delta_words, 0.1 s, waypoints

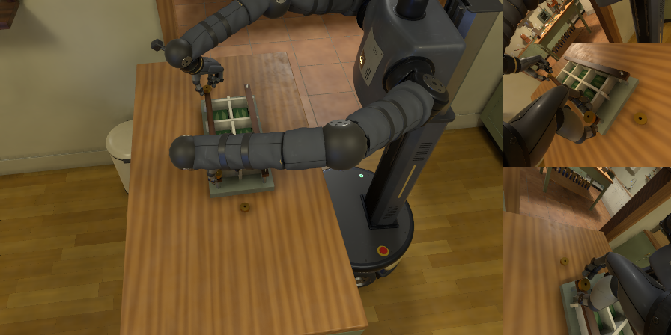R -139 840 964, 0 100 0, 57 0 82, 33, tips 15 23 124, 23 71 126, 7 71 126, -10 41 66, -21 39 59. L -90 839 634, 0 100 0, -29 0 -96, 33, tips 15 -23 124, 24 -70 125, 6 -71 125, -10 -40 66, -21 -39 59. Base. Camera 930, 0 79 61, 100 0 0

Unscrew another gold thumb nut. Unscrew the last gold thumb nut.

R right 0 tipaway 0 close 8t500504500i500494500m500494500r500500499l500500500 L right 0 tipaway 0 close 8t500495500i499505500m500505500r500500500l500500500 B500500500
